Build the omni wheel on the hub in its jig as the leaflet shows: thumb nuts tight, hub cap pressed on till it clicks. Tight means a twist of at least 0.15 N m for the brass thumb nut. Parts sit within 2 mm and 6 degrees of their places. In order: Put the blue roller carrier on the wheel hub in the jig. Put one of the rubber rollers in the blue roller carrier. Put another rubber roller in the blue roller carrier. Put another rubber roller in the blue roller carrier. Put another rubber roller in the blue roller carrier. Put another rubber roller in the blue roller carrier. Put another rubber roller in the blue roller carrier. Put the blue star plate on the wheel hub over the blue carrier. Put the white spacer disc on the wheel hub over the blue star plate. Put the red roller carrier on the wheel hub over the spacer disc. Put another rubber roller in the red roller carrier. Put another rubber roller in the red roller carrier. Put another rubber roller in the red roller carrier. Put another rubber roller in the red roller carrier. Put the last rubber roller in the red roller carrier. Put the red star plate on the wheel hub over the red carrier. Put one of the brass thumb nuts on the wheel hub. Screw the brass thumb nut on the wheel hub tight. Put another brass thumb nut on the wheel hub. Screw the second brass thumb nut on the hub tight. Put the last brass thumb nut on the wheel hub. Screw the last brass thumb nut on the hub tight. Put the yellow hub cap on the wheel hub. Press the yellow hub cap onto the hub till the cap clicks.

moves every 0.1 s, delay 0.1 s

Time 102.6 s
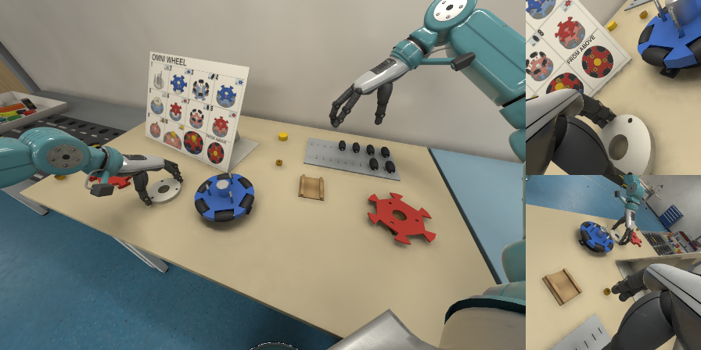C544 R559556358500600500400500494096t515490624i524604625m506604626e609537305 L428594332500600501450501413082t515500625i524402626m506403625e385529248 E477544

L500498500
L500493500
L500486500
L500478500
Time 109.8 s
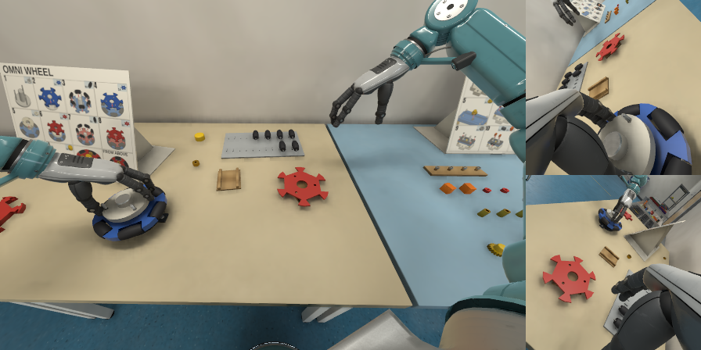C544 R559556358500600500400500494096t515490624i524604625m506604626e609537304 L421581310501600501412502452081t516499625i523403626m506404625e377526233 E477544

Lt499484500i500508501
hold
hold
hold
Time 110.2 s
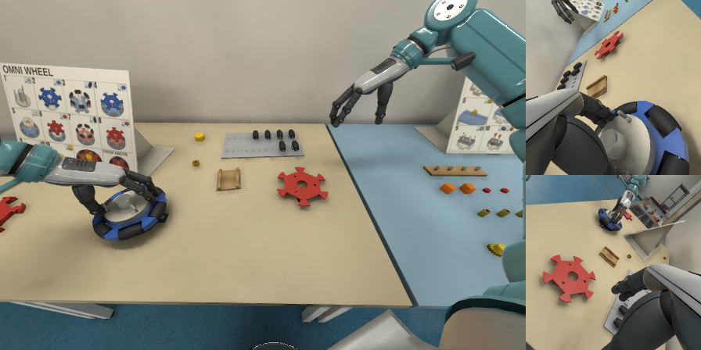C544 R559556358500600500400500494096t515490624i524604625m506604626e609537304 L421583310501600501412502452081t515500625i524403626m506404625e378524233 E477544

Lt500487501i500506501m500506500
L500499500t500496500i500502500m500502500
Lt500501500i500499500m500499500
L500498500t500501500i500499500m500499500
L500498500t500502500i500498500m500498500
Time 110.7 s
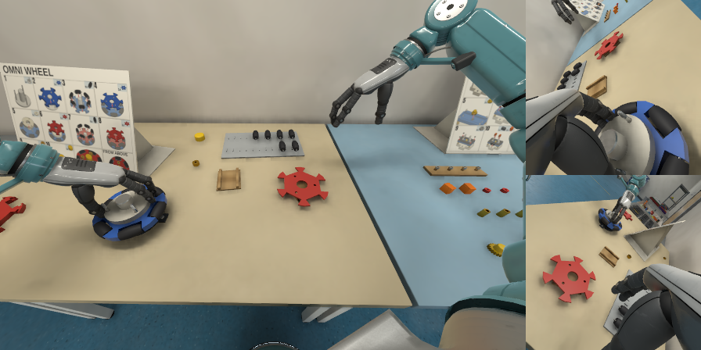C544 R559556358500600500400500494096t515490624i524604625m506604626e609537304 L421583310501600501412502452083t515501624i524403626m506403625e377524233 E477544

L500497500t500502500i500498500m500498500
L500494500t500506500i500495499m500494500
L500491500t501509499i500495499m500493500
L500486500i500496499m500494500
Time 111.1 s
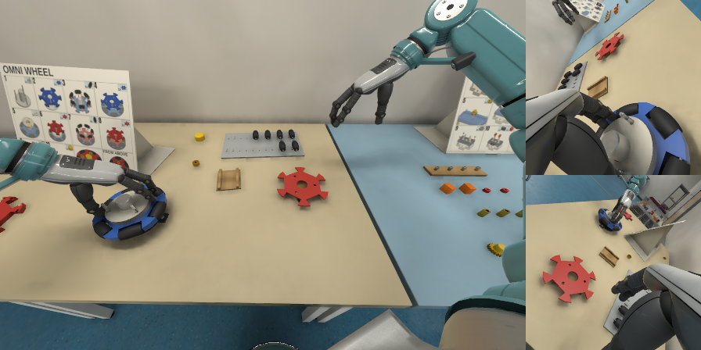C544 R559556358500600500400500494096t515490624i524604625m506604626e609537304 L421582310501600501412502452090t514505625i524399626m506400625e378524233 E477544

L500483500i500498499
L499479500i500499500
L496478499500499500500t500501500
L482483499500494500500
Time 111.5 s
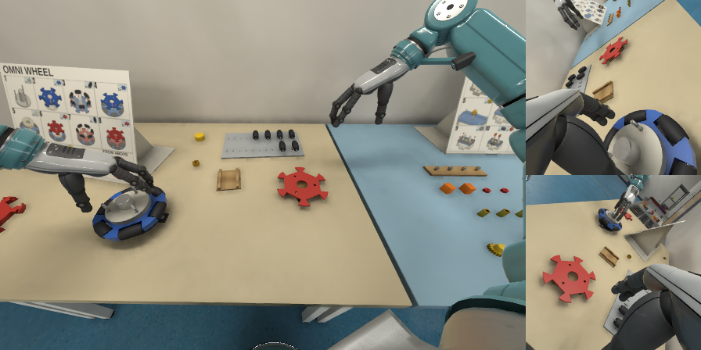C544 R559556358500600500400500494096t515490624i524604625m506604626e609537304 L421575310501600501412502452096t515511623i524395624m506394625e378521233 E477544

L464491499500487500500
L447497499500479500500
L438500498500472500500
L436502498500467500500
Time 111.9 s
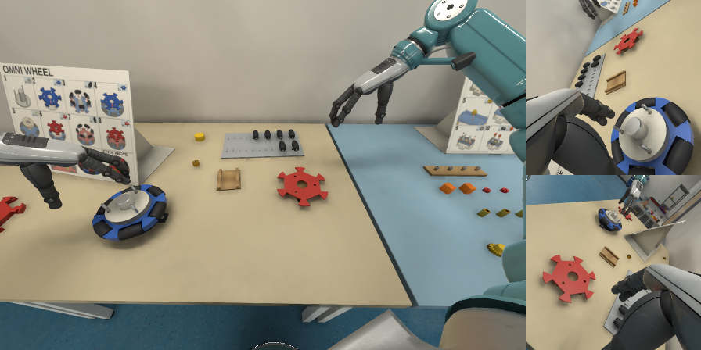C544 R559556358500600500400500494096t515490624i524604625m506604626e609537304 L411570310501600502419502441096t515512623i524394624m506394625e376520226 E477544

L438505498500465500500
L440507498500465500500
L441508498500464500500
L442508499500464500500
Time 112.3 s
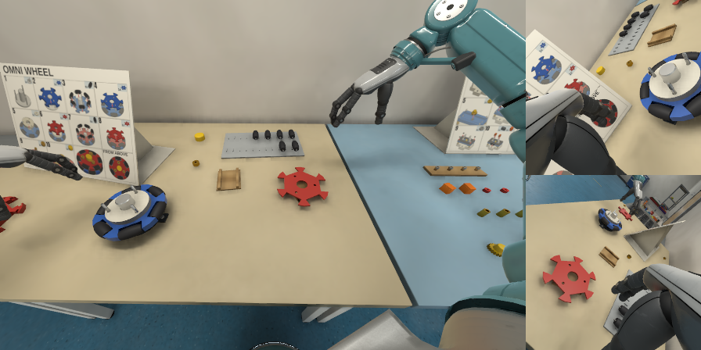C544 R559556358500600500400500494096t515490624i524604625m506604626e609537304 L381572308501600502460502408096t515512623i524395624m506394625e373521215 E477544

L442509499500464501500
L440509499499464501500
L439509499500465501500
L439509499500468501500
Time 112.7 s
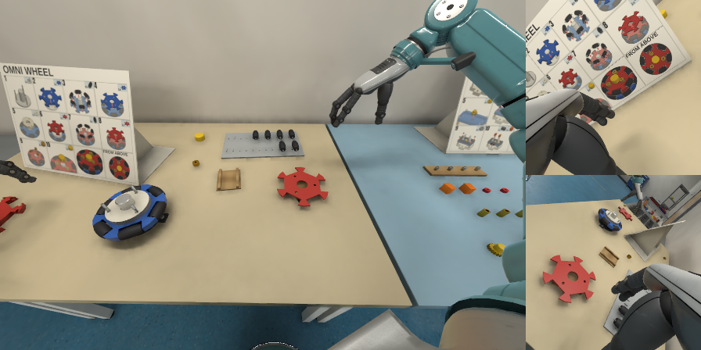C544 R559556358500600500400500494096t515490624i524604625m506604626e609537304 L357575307501600501511501401096t515512623i524395624m506394625e373520213 E477544

L442509499500472501500
L451507500500478501500
L463506500500485501500
L479504500500492501500
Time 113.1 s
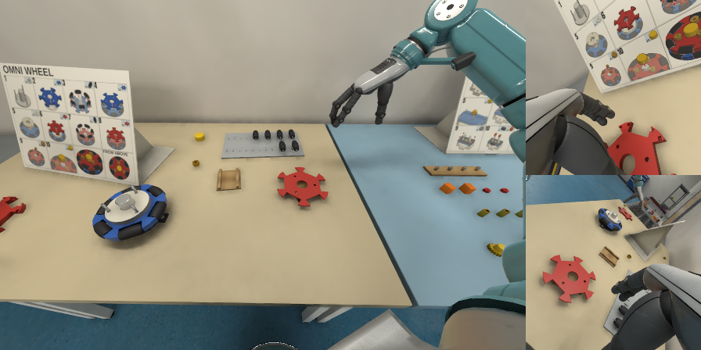C544 R559556358500600500400500494096t515490624i524604625m506604626e609537304 L333579307500600501550501413096t515512623i524395624m506394625e374520219 E477544

hold
hold
hold
hold
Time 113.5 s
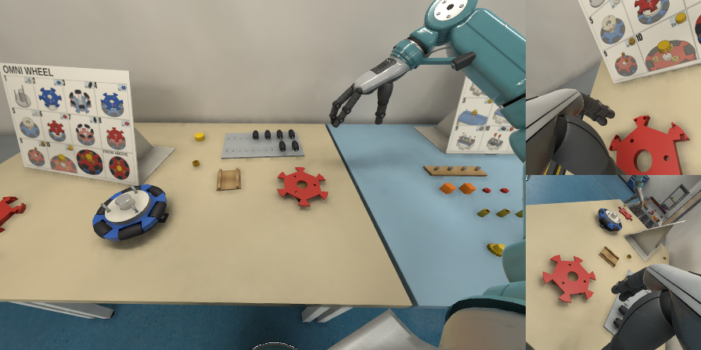C544 R559556358500600500400500494096t515490624i524604625m506604626e609537304 L328580306499600502556502417096t515512623i524395624m506394625e374521222 E477544

L500509501
L500518501
L500523500
L500522500
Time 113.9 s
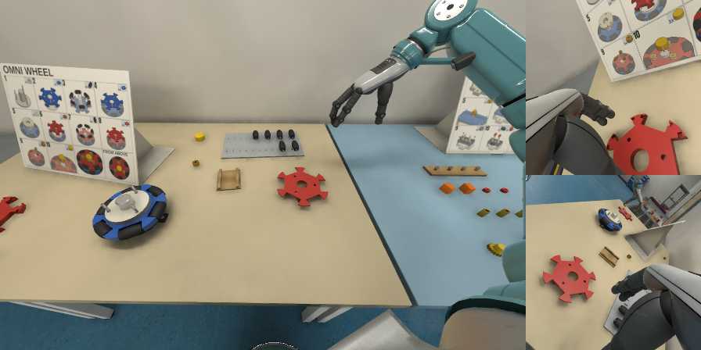C544 R559556358500600500400500494096t515490624i524604625m506604626e609537304 L328583307499600501556502417096t515512623i524395624m506394625e374523223 E477544

L500521499
L500518500
L500515500
L500511500
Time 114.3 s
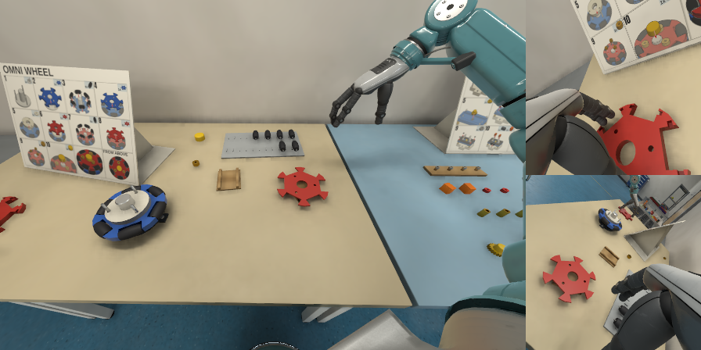C544 R559556358500600500400500494096t515490624i524604625m506604626e609537304 L328591307499600501556502417096t515512623i524395624m506394625e374526224 E477544

L500506500
hold
hold
Lt500494501i500507501m500506500
Lm500510500
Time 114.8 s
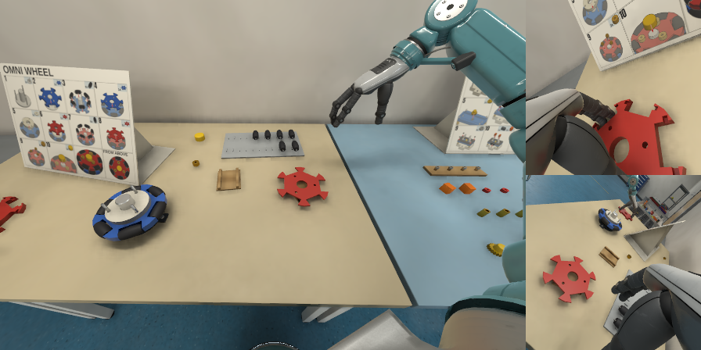C544 R559556358500600500400500494096t515490624i524604625m506604626e609537304 L328594307499600502556502417096t515512623i524395624m506394625e373527224 E477544

Lt500499500i500506500m500505500
Lt500499501i500500501m500501500
Lt500490503i499504501m500503500
Lt500482505i499508502m500506501
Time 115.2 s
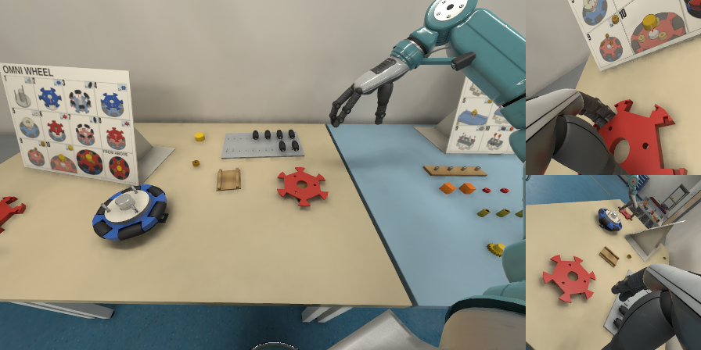C544 R559556358500600500400500494096t515490624i524604625m506604626e609537304 L328594307499600502556502417096t515512623i524399625m506399625e374527224 E477544

Lt500477504i499513502m500510501
Li500511502
Li500510501
L500500499i500510501
L500496500i499510501
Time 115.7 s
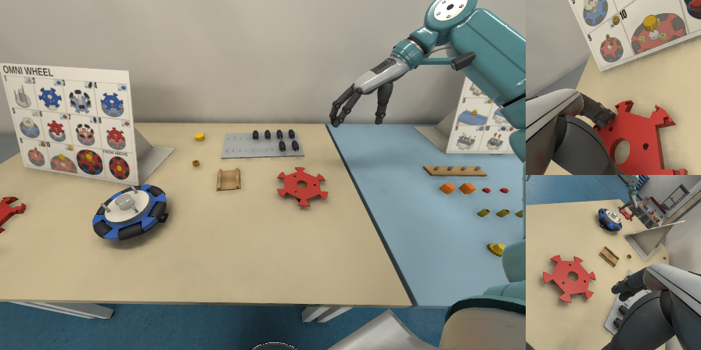C544 R559556358500600500400500494096t515490624i524604625m506604626e609537304 L328594307499600502556502417095t515510624i524400626m506400625e373527224 E477544

L500490500
L501481500
L503473500499501500500
L514470500499502500500
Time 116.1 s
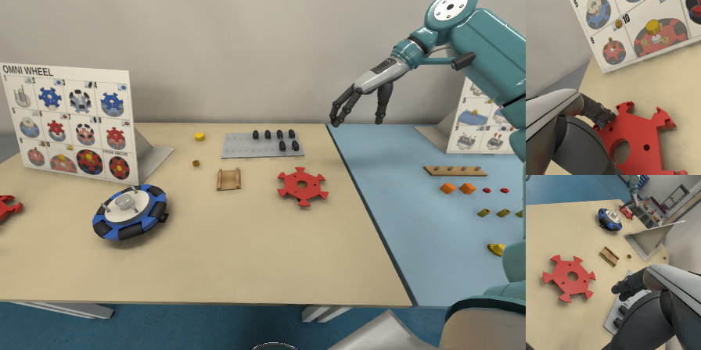C544 R559556358500600500400500494096t515490624i524604625m506604626e609537304 L328590307499600502556502417095t514510624i524400626m506401626e374525223 E477544

L530472501500505500500
L543478501500507500500
L551484502500509499500e501487483
L554488502500510499500
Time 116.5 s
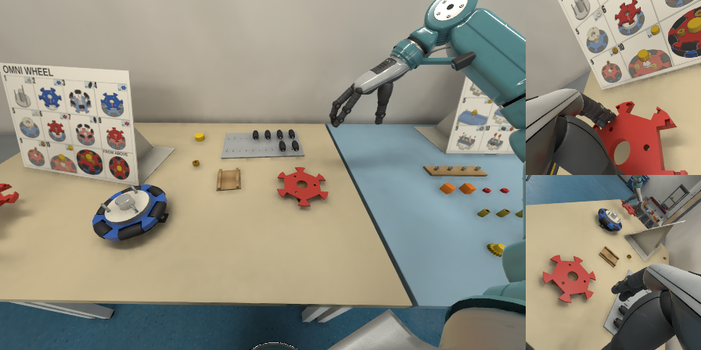C544 R559556358500600500400500494096t515490624i524604625m506604626e609537304 L339580307499600501550502414095t514510624i524401626m506401626e375518218 E477544

L554490502500511500500
L554490502500511500500t502478504i500509501
L555490502499512499500
L555489502499512499500
